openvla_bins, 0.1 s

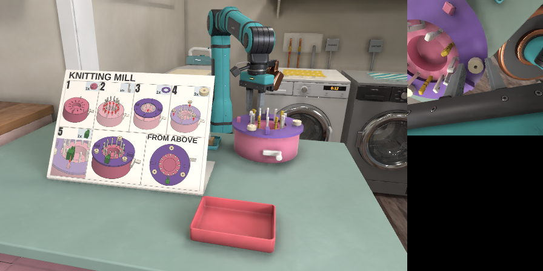R 172 -90 1044, -1 93 36, -63 -28 72, 35. Camera 399, 1 -94 -35

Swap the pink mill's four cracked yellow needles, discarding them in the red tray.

128 128 128 128 167 143 81
